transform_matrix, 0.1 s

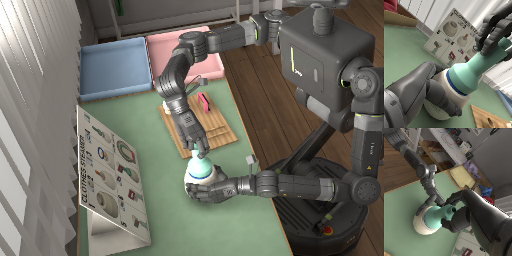R 577 25 190, 0 0 -100, 6 100 0, 33, tips 15 25 124, 24 72 125, 6 73 125, -10 42 56, -22 41 51. L 582 35 60, 17 -95 -26, -99 -17 -1, 96, tips 16 17 120, 22 -99 126, 5 -102 126, -12 -103 122, -28 -98 106. Base. Camera 1044 879 1192, -34 -64 -68, -83 54 -9
right matrix: -0.998 0.058 -0.001 0.577 0.058 0.998 -0.001 0.025 0.001 -0.002 -1.000 0.190; gripper: 0.033; thumb: 0.015 0.025 0.124; index: 0.024 0.072 0.125; middle: 0.006 0.073 0.125; ring: -0.010 0.042 0.056; little: -0.022 0.041 0.051
left matrix: 0.031 -0.985 0.169 0.582 -0.254 -0.171 -0.952 0.035 0.967 -0.013 -0.256 0.060; gripper: 0.096; thumb: 0.016 0.017 0.120; index: 0.022 -0.099 0.126; middle: 0.005 -0.102 0.126; ring: -0.012 -0.103 0.122; little: -0.028 -0.098 0.106
base: 0.000 0.000 0.000

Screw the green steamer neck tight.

right matrix: -0.927 0.375 -0.002 0.578 0.375 0.927 -0.001 0.025 0.002 -0.002 -1.000 0.190; gripper: 0.018; thumb: 0.017 0.039 0.120; index: 0.023 0.063 0.123; middle: 0.006 0.064 0.123; ring: -0.011 0.043 0.056
left matrix: 0.042 -0.985 0.167 0.582 -0.256 -0.173 -0.951 0.035 0.966 -0.003 -0.259 0.058; gripper: 0.087; thumb: 0.014 0.003 0.122; index: 0.021 -0.087 0.129; middle: 0.004 -0.093 0.127; ring: -0.012 -0.095 0.123
